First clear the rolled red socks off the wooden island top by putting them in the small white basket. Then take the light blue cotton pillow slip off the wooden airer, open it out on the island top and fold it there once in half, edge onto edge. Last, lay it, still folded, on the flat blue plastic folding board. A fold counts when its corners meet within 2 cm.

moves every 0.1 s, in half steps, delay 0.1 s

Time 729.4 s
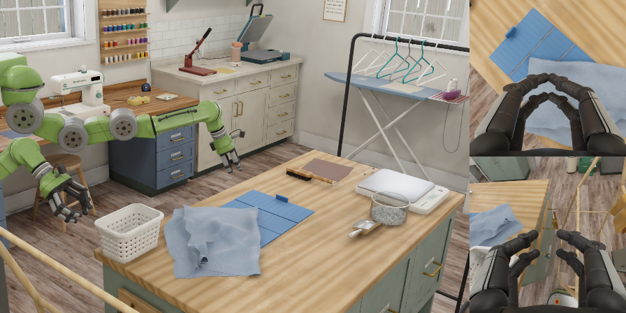C521 R393689615572564471453514413028t519478646i518522647m482522647r482478647e282685616 L509697730541591511507508401000t518507646i518495646m482495646r482508647e408649705

L496496499499500498500
Lt500497499
Lr500496498
hold
Re505504503 L496500499
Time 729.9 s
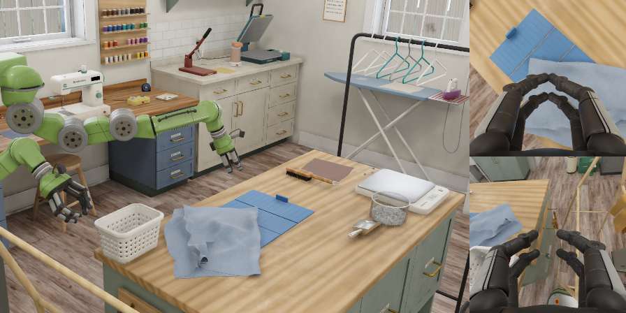C521 R393689615572564471453514413028t519478646i518522647m482522647r482478647e282685616 L509697730542590510507508401000t518507646i518494646m482495646r482508646e408649705

Re507508504 L496506499
Re512514505 L496512499t500498498
R498496499e514516504 L496516499
Re516520504 L496522499e500524500
Re520524505 L496526499e502530499
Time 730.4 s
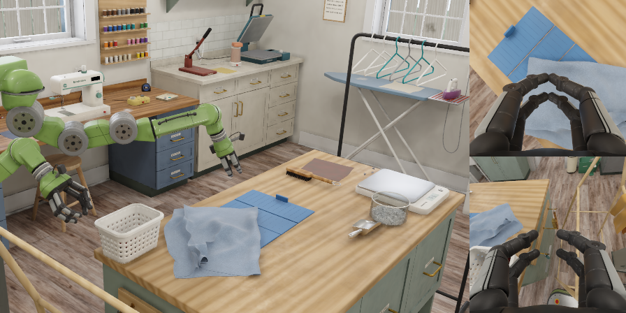C521 R393689615572564471453514413028t519478646i518522647m482522647r482478647e284689616 L509701730542590510507508401000t518508646i518495646m482495646r482508646e408653705

Re523528506 L496532499t500497499e502534499
Re523528506 L496534499e502536499
Re525528507 L496536501e502538501
Re528532509 L496540499m500503498e502542501
Re529532508 L496542499e502544499
